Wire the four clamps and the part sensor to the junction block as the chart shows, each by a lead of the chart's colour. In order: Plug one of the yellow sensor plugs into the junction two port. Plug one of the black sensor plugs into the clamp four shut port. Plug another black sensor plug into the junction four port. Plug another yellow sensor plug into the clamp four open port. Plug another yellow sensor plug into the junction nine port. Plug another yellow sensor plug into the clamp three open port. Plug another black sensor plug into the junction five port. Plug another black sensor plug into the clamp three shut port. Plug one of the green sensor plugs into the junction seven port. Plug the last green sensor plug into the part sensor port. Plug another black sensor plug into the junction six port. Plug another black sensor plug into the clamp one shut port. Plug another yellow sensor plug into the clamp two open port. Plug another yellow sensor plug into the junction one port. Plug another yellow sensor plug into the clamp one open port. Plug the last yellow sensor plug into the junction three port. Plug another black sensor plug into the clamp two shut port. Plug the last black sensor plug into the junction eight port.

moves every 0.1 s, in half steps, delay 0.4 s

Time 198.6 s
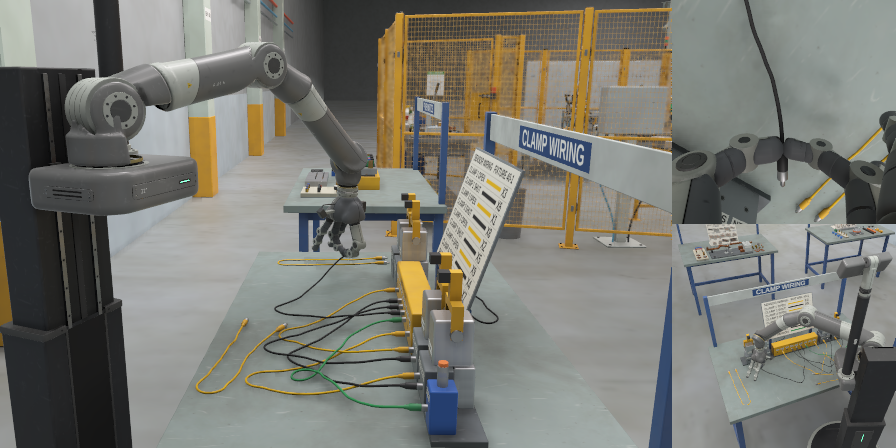C513 R507611684495600505451494587000t500487658i530604671m500509660r470609670e455485621

R539526499506524499500
R530520500
R517512499
Ri500498500r500503498
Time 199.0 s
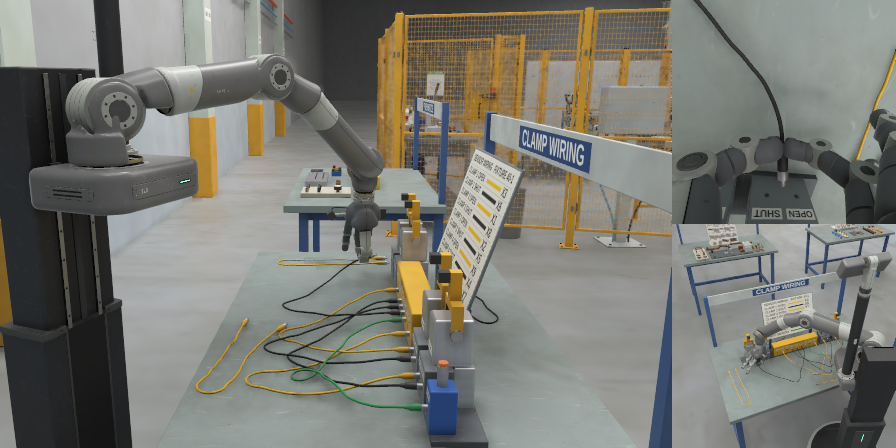C513 R519616684496599513492487599000t500487658i530598675m500509660r470604673e459494619

hold
hold
Rt500506497i500502499m500490494r500504497
R504502498t500510494i500504499m500484489r500505497
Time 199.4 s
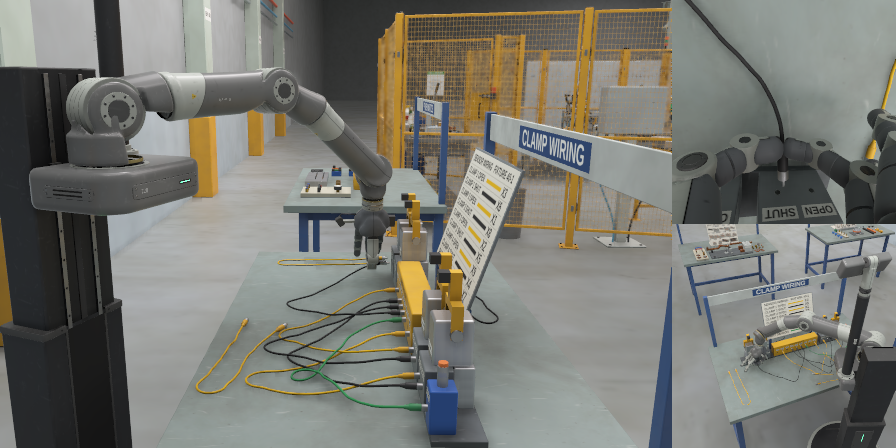C513 R523619684497599514495486599000t500487658i530596676m500509660r470605672e461499618

R508504499t500511494m500483489
R512504497t500511493m500482488
R512504497t500511493m500481488
R509506496t500512493i500499500m500480487
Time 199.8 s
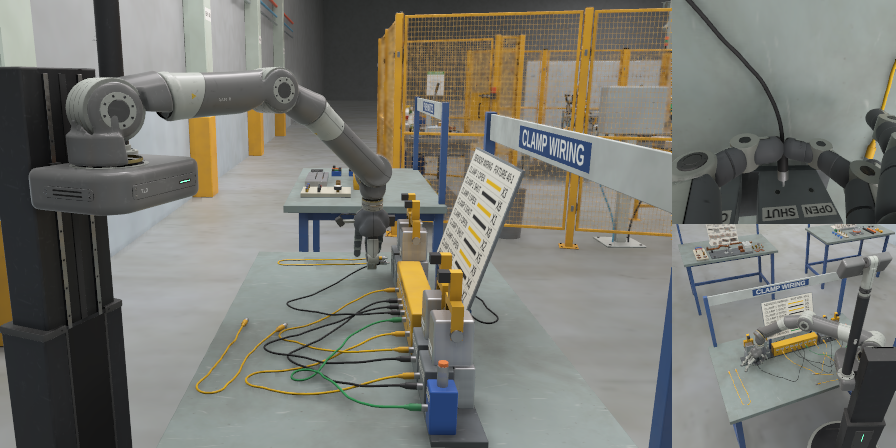C513 R524619684497599514495485599000t500488658i530597675m500509660r470605672e461499618

R508502499
R508502499t500513492i500498501m500479486r500500499
R508502499
R506502499
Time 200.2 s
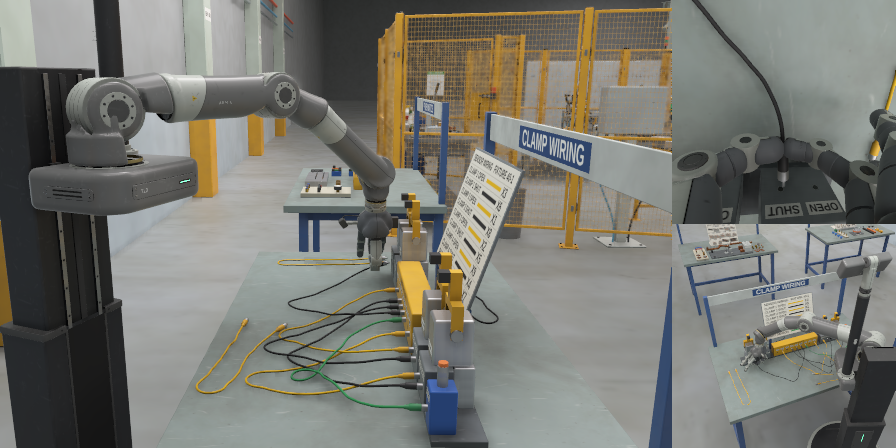C513 R526620683497599514495486599000t500488658i530598675m500508661r470608670e462502618

R504500500i500498501r500503498
R504500500
R506500499
R506498499
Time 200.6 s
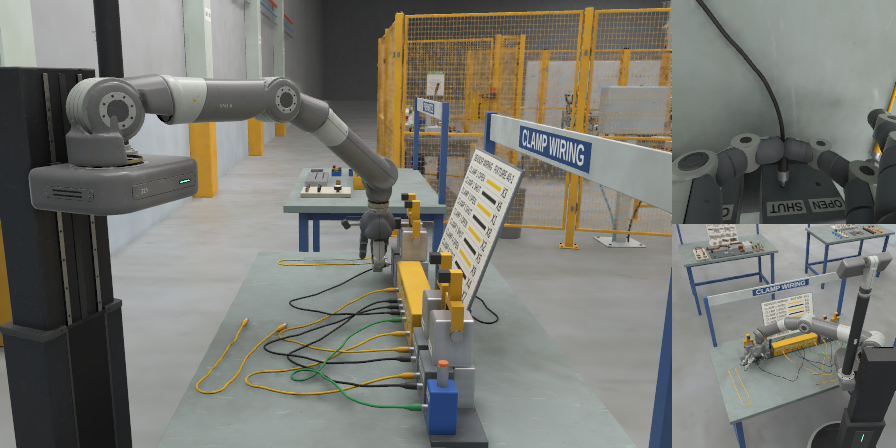C513 R528621683497599514495486599000t500488658i530597676m500509661r470603673e462505617

R505494502499500498500
R503490503500498496500
R504488505
R504486505500498496500
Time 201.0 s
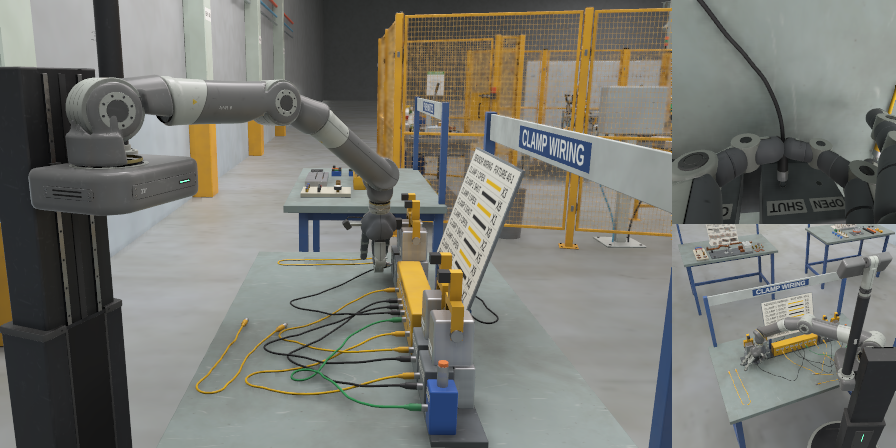C513 R528621683497599514495486599000t500488658i530595676m500508661r470604673e462506617

R506486504500498496500
R506484504500498496500
R509488500
R513490501501500497500
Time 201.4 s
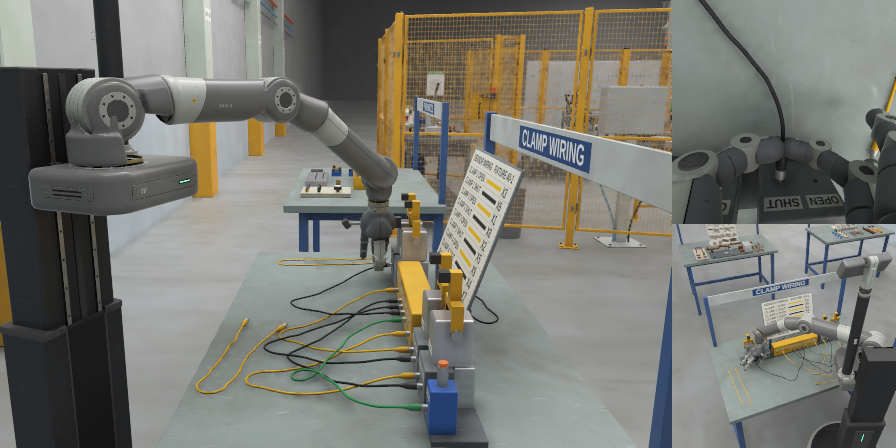C513 R528620684499599514493486599000t500488659i530595676m500508661r470604673e462504618

R518490501
R520490500t500515490i500499500m500478485
R522490499
R521492498
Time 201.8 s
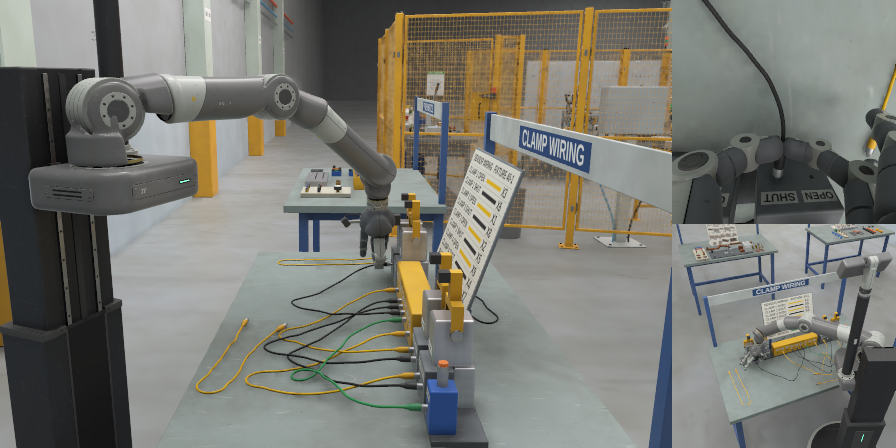C513 R528619684499599514493486599000t500487659i530595676m500508661r470604673e461503618

hold
hold
R514492498
R511494500
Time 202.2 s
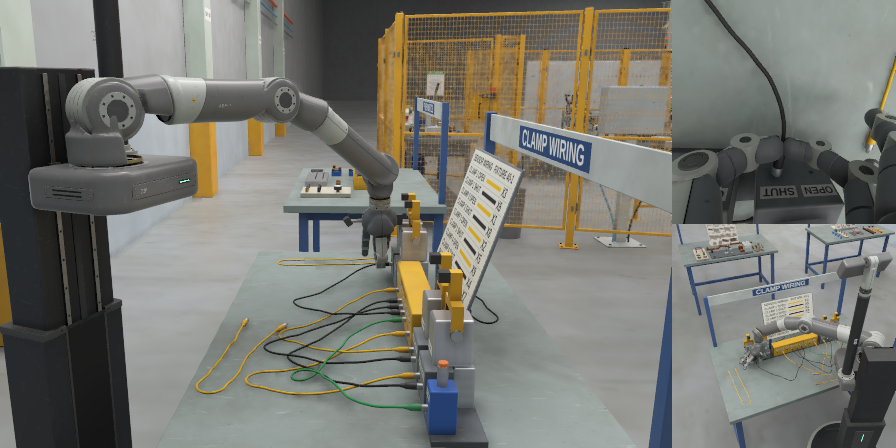C513 R530618684499599514493486599000t500487659i530594676m500508661r470604673e462505618

R506494499
R504494498
R502494499e491490508
Re492494508
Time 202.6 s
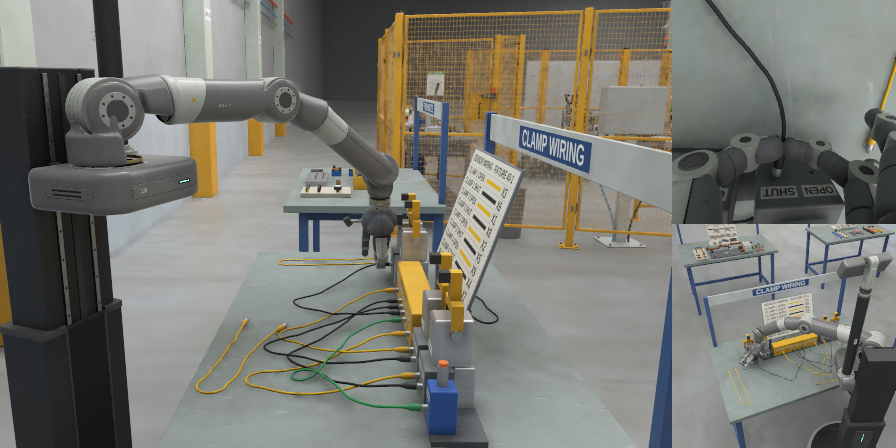C513 R529618684499599514493486599000t500487659i530594676m500508661r470604673e462504618

hold
hold
R499498498500500500500
hold
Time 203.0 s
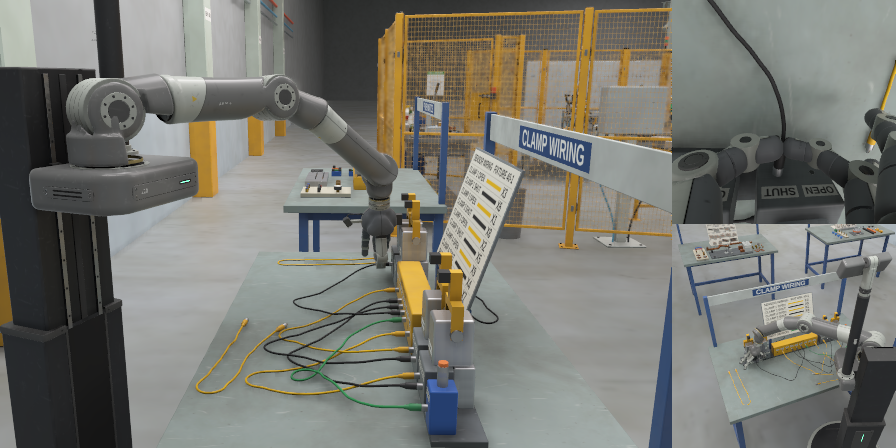C513 R529618684500599514493486599000t500487659i530594676m500508661r470604673e461503618

hold
hold
hold
R499498498500500500500
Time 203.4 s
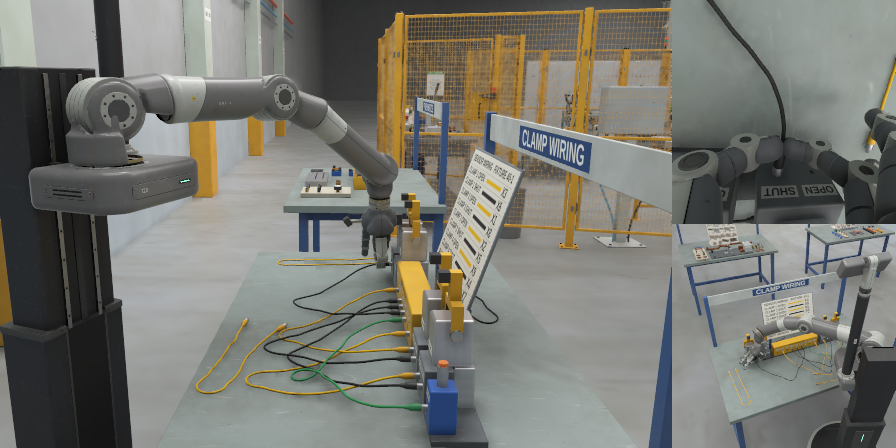C513 R529618684499599514493486599000t500487659i530594676m500508661r470604673e461503618

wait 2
R498498501r500505497
R500496500t500513491i500504498m500481487
R503496501500502496500t500505495i500515492m500492493r500512491
Rt500497498i500520489m500504498r500509493
R502494499t500495498i500522486m500508499r500516487
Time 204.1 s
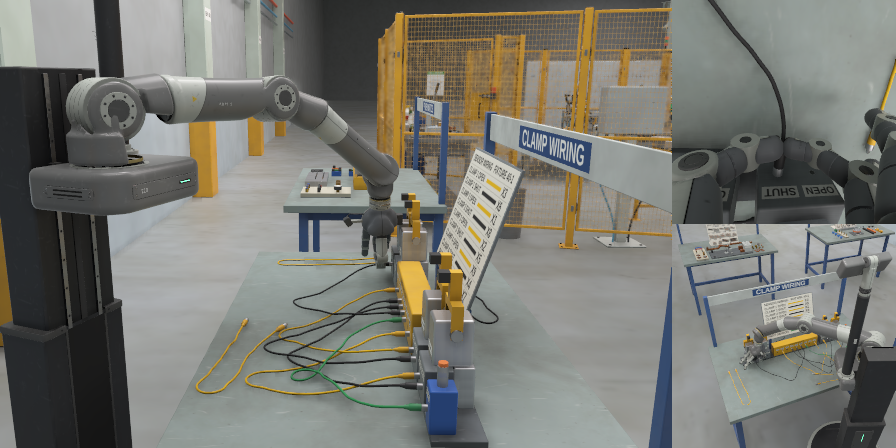C513 R529618684499599514493485599000t500487659i530594676m500508661r470604673e461504618

Rt500494499i500517487m500509500r500515488
R499496498m500506501
R486478493t500497500m500502501r500505496
R469460485t500499500r500502498
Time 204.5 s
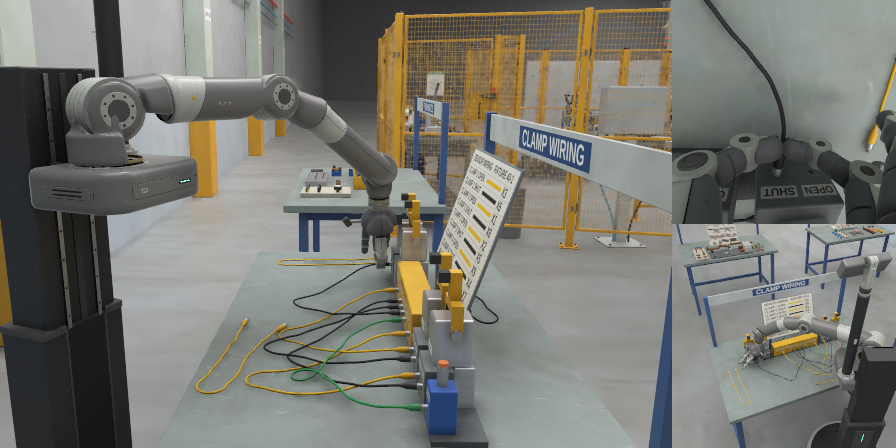C513 R529618684501599515493486599001t500485658i530611668m500509659r470611668e461502619

R460462474500502500500t500501500
R456476464498510501500t500497500m500503499
R455486456496530502500
R451492453497550503500m500503500
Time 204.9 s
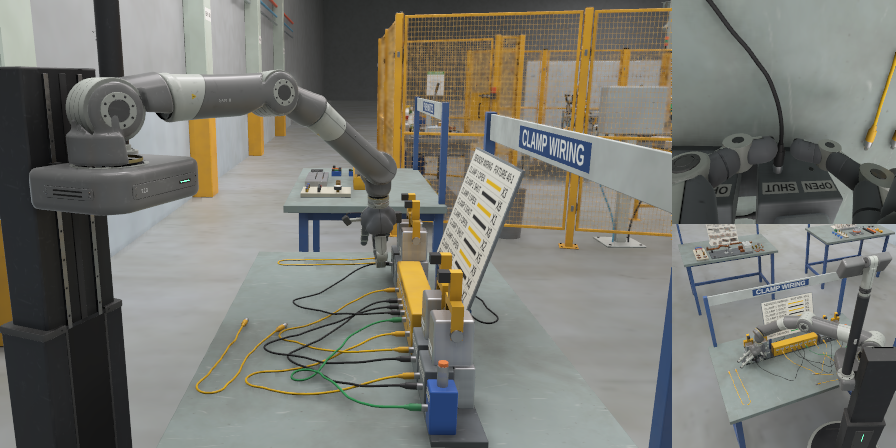C513 R528615683501599515493485599013t500481658i530624657m500517660r470624658e460493618

R451496452499564503500
R453498451496572502500
R458500453496576502500e438468538
R460500458496576502500
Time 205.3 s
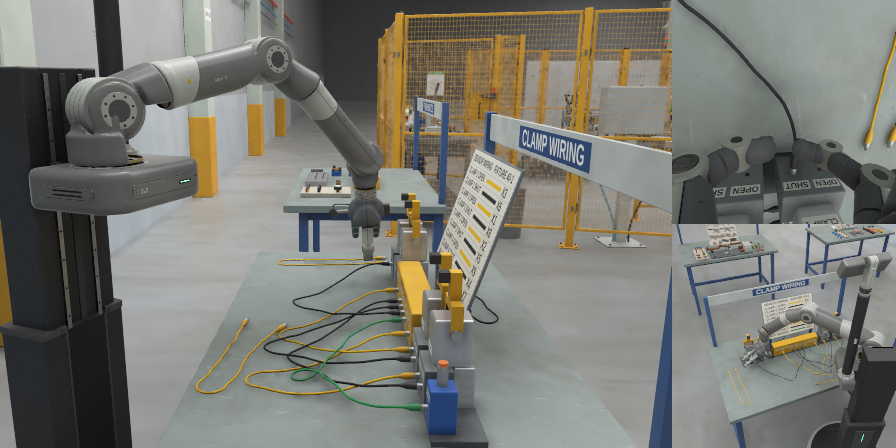C513 R518610675503599514510486599017t500479658i530624657m500519660r470625657e455477619

R461500460497574503500
R464500463497574503500
R467500464497574503500
R466500467497574503500
